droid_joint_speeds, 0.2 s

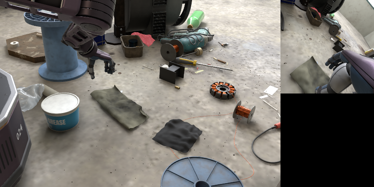R joints -27 78 -10 111 20 -58 99, 345 -456 133, 0 0 -100, 64 -76 0, 54, tips 12 6 104, 18 73 105, 3 73 105, -11 73 102, -23 75 92. Torso joints 16. Camera -585 -496 636, 84 -10 -54, -11 -99 2

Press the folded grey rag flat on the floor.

done
